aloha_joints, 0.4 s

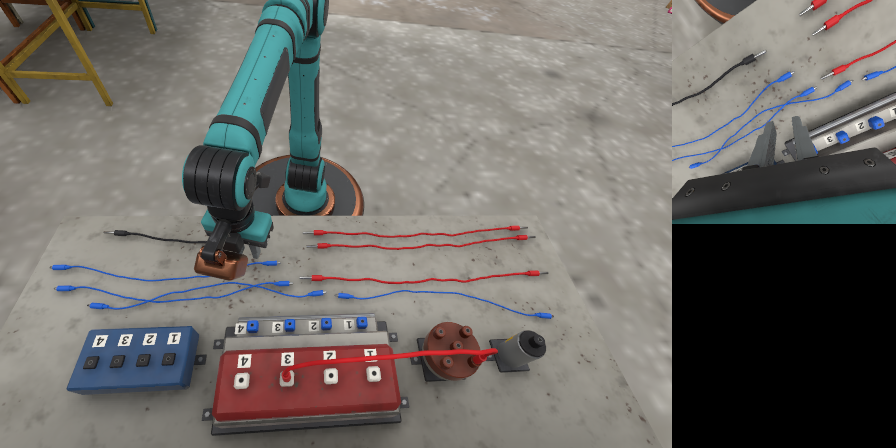R joints 35 -1 99 0 85 3, 532 -328 157, -5 4 -100, 61 79 0, 24. Base. Camera 892 -354 720, -50 32 -81, 44 89 8
[0.612, -0.015, 1.728, 0.009, 1.490, 0.048, 0.21, 0.000, 0.000, 0.000]

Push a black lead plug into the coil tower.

[0.732, 0.035, 1.738, 0.170, 1.738, 0.427, 0.21, 0.000, 0.000, 0.000]
